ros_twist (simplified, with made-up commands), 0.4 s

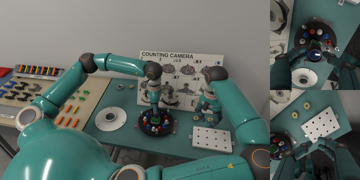R 513 -300 136, 0 0 -100, -18 -98 0, 13, tips 0 -15 146, 12 15 146, -12 15 147. L 481 -70 104, 1 1 -100, -82 -57 -1, 44, tips 0 31 145, 12 -30 147, -12 -30 147. Base. Camera -59 -406 789, 59 48 -65, 57 -82 -9

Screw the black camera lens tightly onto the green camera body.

right_twist: {linear: {x: 0.000, y: 0.000, z: 0.000}, angular: {x: 0.00, y: 0.00, z: 0.00}}
right_gripper: {position: 0.014}
right_thumb: {thumb_x: 0.000, thumb_y: 0.000, thumb_z: 0.000}
right_index: {index_x: 0.000, index_y: 0.000, index_z: 0.000}
right_middle: {middle_x: 0.000, middle_y: 0.000, middle_z: 0.000}
left_twist: {linear: {x: 0.003, y: -0.002, z: 0.000}, angular: {x: -0.01, y: 0.00, z: 2.12}}
left_gripper: {position: 0.044}
left_thumb: {thumb_x: 0.000, thumb_y: 0.000, thumb_z: 0.000}
left_index: {index_x: 0.000, index_y: 0.000, index_z: 0.000}
left_middle: {middle_x: 0.000, middle_y: 0.000, middle_z: 0.000}
cmd_vel: {linear: {x: 0.000, y: 0.000}, angular: {z: 0.000}}
